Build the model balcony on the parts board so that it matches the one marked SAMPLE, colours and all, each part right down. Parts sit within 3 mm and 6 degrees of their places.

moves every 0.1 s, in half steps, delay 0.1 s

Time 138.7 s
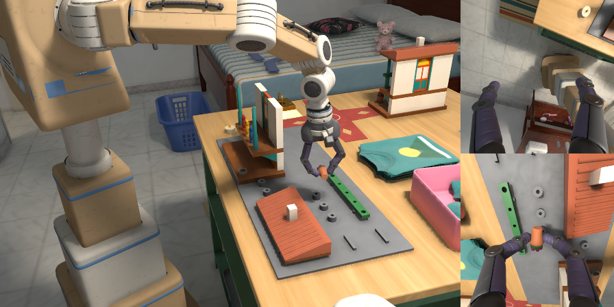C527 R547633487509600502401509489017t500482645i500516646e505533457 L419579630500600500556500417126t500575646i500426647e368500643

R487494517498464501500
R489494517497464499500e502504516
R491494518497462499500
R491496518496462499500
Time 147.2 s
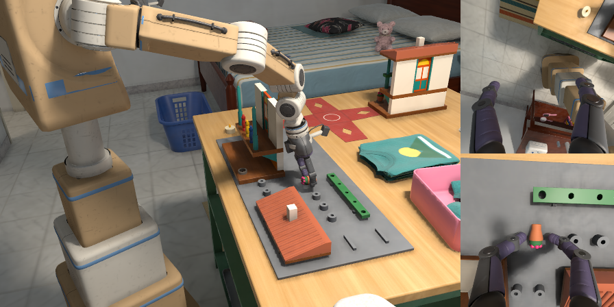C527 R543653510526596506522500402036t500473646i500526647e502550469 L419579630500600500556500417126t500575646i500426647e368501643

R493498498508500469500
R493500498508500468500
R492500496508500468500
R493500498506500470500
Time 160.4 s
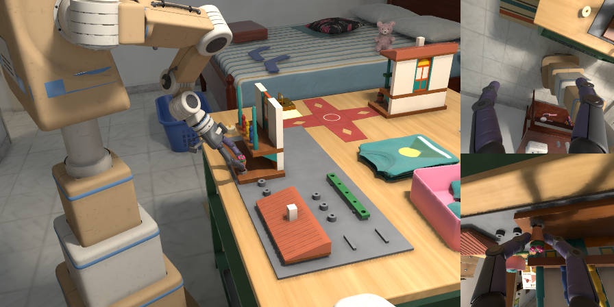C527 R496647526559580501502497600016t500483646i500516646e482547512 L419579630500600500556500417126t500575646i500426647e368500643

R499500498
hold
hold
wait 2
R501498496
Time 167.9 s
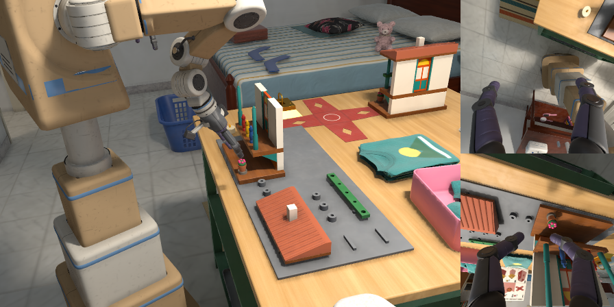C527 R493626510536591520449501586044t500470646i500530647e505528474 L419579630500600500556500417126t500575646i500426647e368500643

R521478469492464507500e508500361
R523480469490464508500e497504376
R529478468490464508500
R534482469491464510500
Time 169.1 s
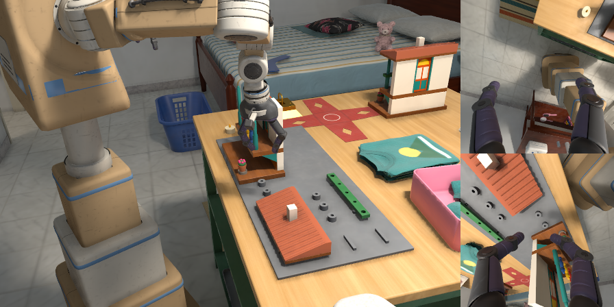C527 R513619494505598517405500530044t500470646i500530647e501523436 L419579630500600500556500417126t500575646i500426647e368500643

R548502487487466500500
R554506490487466500500
R559508492487464498500
R562508495489464498500
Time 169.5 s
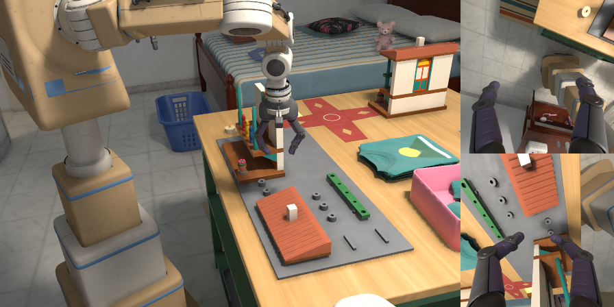C527 R524620491501600509400500505044t500470646i500530647e504522444 L419579630500600500556500417126t500575646i500426647e368500643

R560510496489468498500e512514559
R557512499489470500500
R540510501493478498500
R528506501495484498500
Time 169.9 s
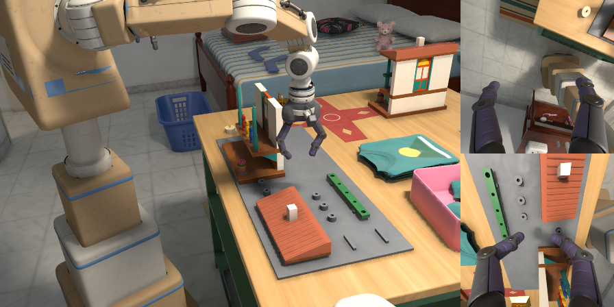C527 R537623491499600501402499483044t500470646i500530647e505525456 L419579630500600500556500417126t500575646i500426647e368500643

R512502498
hold
hold
hold
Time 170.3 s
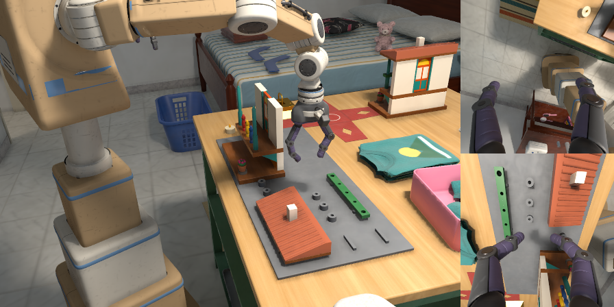C527 R540624491500600500402500478044t500470646i500530647e506525458 L419579630500600500556500417126t500575646i500426647e368500643

hold
hold
R496496501
hold
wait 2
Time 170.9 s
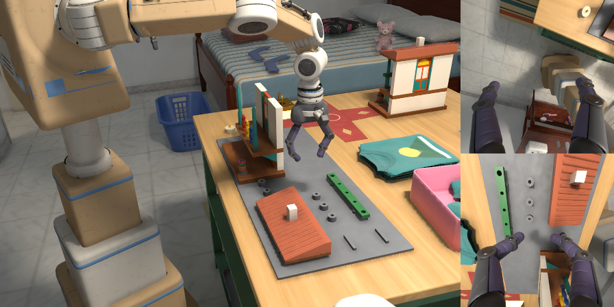C527 R540624491500600500402500478044t500470646i500530647e506525458 L419579630500600500556500417126t500575646i500426647e368500643

hold
R495498493 B500500502
R495498487500502500500 B500500505
R493496481500504500500 B500500508
R492496477500504500500 B500500510
R493496473500506500500 B500500513
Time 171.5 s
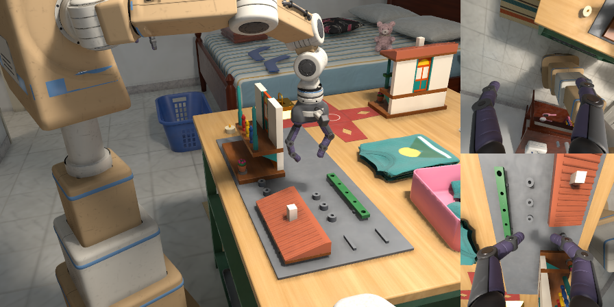C527 R539624491500600500402500478044t500470646i500530647e507525457 L417579630500600500558500418126t500575646i500426647e366500642

R492498467500506500500 B500500515
R491498463500506500500 B500500517
R490496459500508500500 B500500519
R488496455500510500500 B500500521
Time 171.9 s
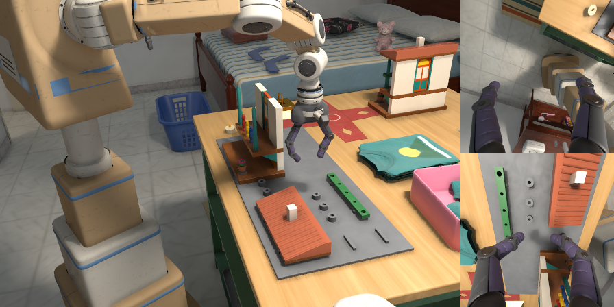C527 R539624491500600500402500478044t500470646i500530647e509525455 L412579631500600500561500421126t500575646i500426647e360500641

R488496453500510500500 B500500522
R487498452500508500500 B500500523
R488498449500508500500 B500500524
R488496447500510500500 B500500525
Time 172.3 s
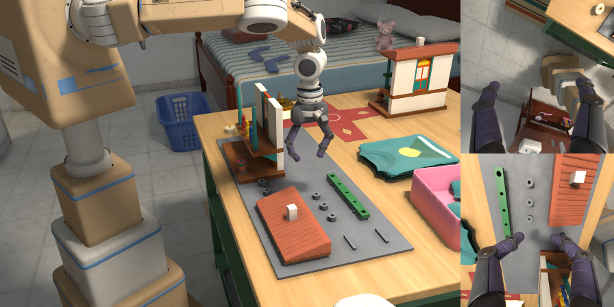C527 R539624491500600500402500478044t500470646i500530647e511525453 L405579633500600500566500425126t500575646i500426647e351500639

R488496449500510500500 B500500524
R488496449498510501500 B500500524
R488498449498510501500 B500500524
R489498451500510500500 B500500523
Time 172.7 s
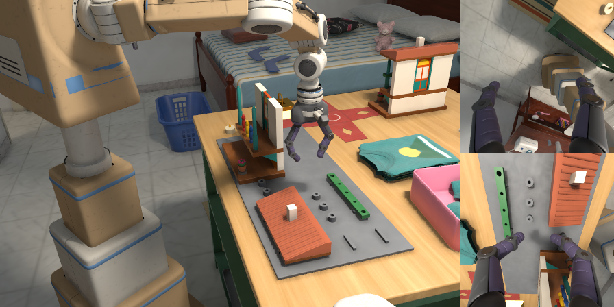C527 R539624491500600500402500478044t500470646i500530647e513525452 L396579633500600500571500430126t500575646i500426647e343500636

R488496453500508500500 B500500523
R488496455500508500500 B500500522
R490496459500508500500 B500500520
R491498463500508500500 B500500518
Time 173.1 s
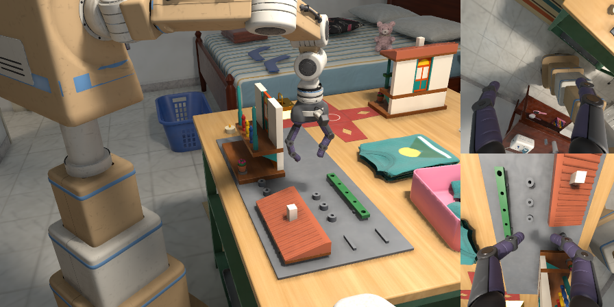C527 R539624491500600500402500478044t500470646i500530647e515526451 L389579634500600500576500435126t500575646i500426647e335500633

R492496467500506500500 B500500516
R492496471500504500500 B500500513
R492496477500504500500 B500500511
R493498481 B500500509
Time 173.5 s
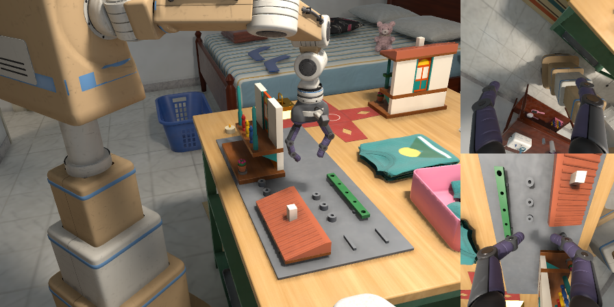C527 R539624491500600500402500478044t500470646i500530647e515527451 L384579633500600500578500438126t500575646i500426647e331500631

R495498487500502500500 B500500506
B500500503
R497496497
hold
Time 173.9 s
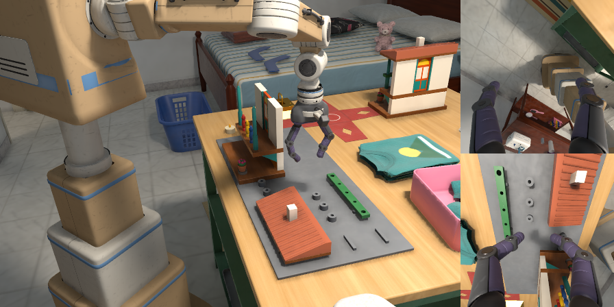C527 R539624491500600500402500478044t500470646i500530647e516527451 L382579633500600500579500439126t500575646i500426647e330500630

hold
R504498499
R512498498
R523502498
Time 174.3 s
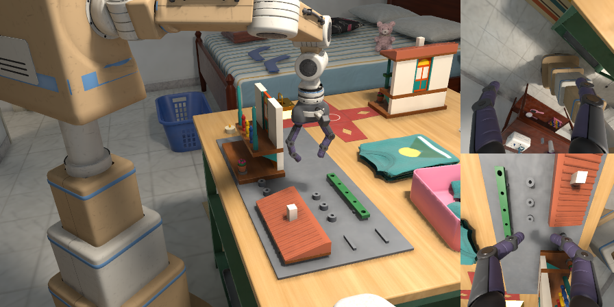C527 R541624491500600500402500478044t500470646i500530647e516527451 L382579633500600500579500439126t500575646i500426647e330500630

R529504498
R534508499
R536512500
R538514499
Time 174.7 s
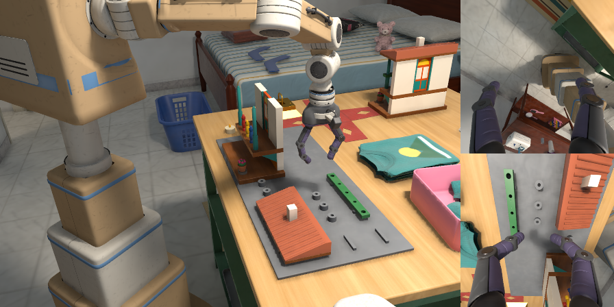C527 R548626491499600500403500478044t500470646i500530647e518528456 L382579633500600500579500439126t500575646i500426647e330500630

R539516501
R538520499e510522539
R535524498
R531526498
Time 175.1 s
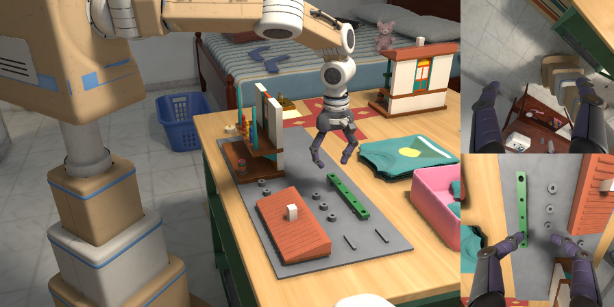C527 R557631491499600500402499478044t500470646i500530647e519531464 L382579633500600500579500439126t500575646i500426647e330500630

R529526498
R525530498
R521532499
R517532500
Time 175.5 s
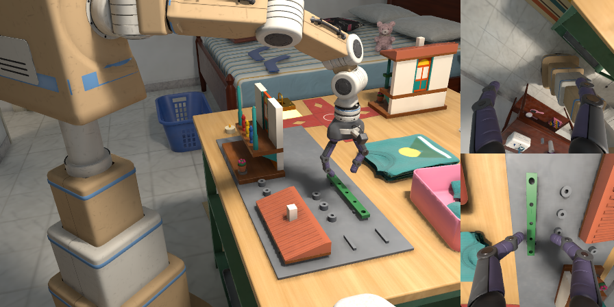C527 R563638490499600500402499478044t500470646i500530647e520537472 L382579633500600500579500439126t500575646i500426647e329500630

R515530499
R508524499499500498500
R504514501
R500506500
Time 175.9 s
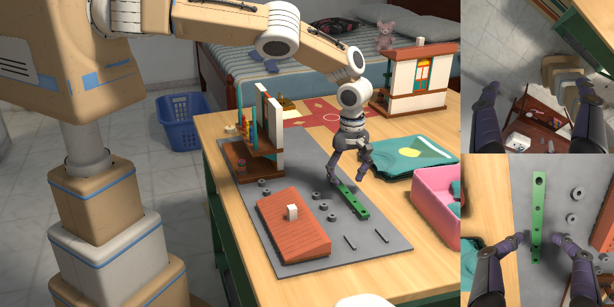C527 R565644490500600500403499478044t500470646i500530647e519543478 L382579633500600500579500439126t500575646i500426647e329500630

hold
hold
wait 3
R496494499
hold
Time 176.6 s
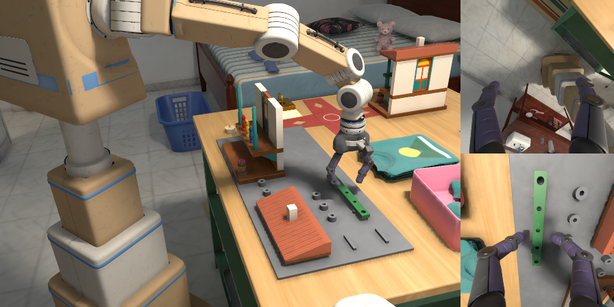C527 R565645491500600500402500478044t500470646i500530647e519543479 L382579633500600500579500439126t500575646i500426647e330500630

hold
hold
R496498499
R494502500
R494506500
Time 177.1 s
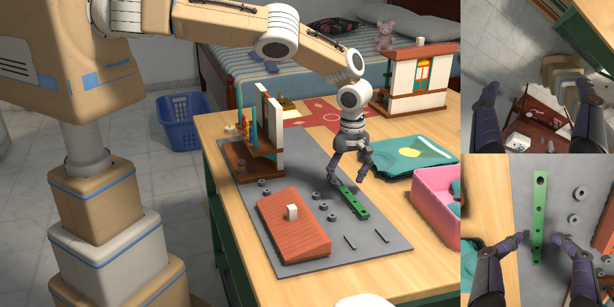C527 R565645491500600500402500478044t500470646i500530647e519544479 L382579633500600500579500439126t500575646i500426647e330500630

R494508500
R496508499
R496508501
R496508501
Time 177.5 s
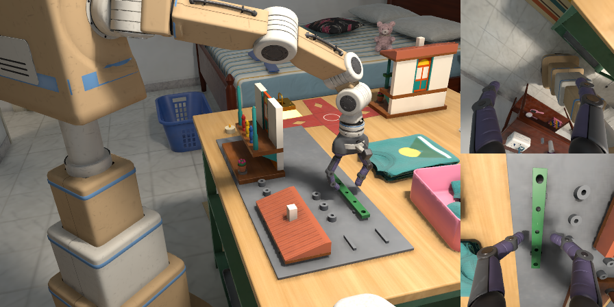C527 R565648491500600500403500478044t500470646i500530647e518546480 L382579633500600500579500439126t500575646i500426647e330500630

R496508499
R496508499
R496508499
R496508499
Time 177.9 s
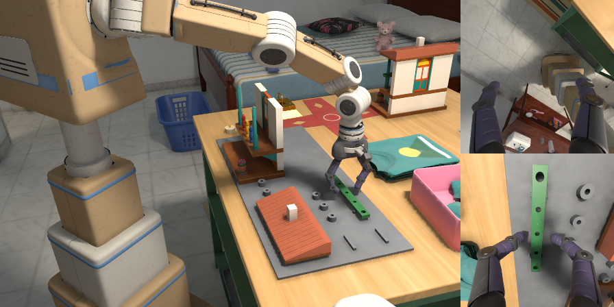C527 R565650491500600500402500478044t500470646i500530647e518548482 L382579633500600500579500439126t500575646i500426647e329500630

R496508499
R496510499
R496508499
R496506499
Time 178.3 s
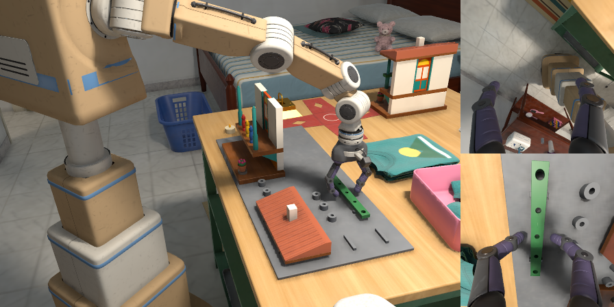C527 R565653491500600500403500478044t500470646i500530647e517551483 L382579633500600500579500439126t500575646i500426647e329500630

R497504499
hold
R496498499
hold
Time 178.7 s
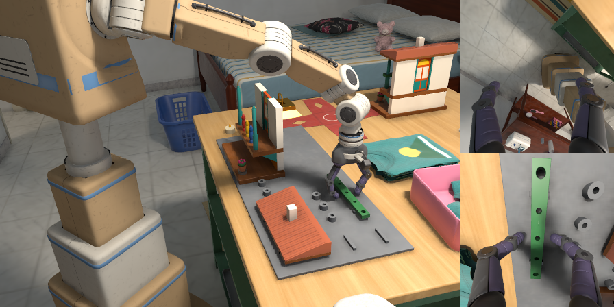C527 R565654491500600500403500478044t500470646i500530647e516553484 L382579633500600500579500439126t500575646i500426647e329500630

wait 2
Rt500505500i500495500
hold
Rt500505500i500495500
Rt500505500i500495500
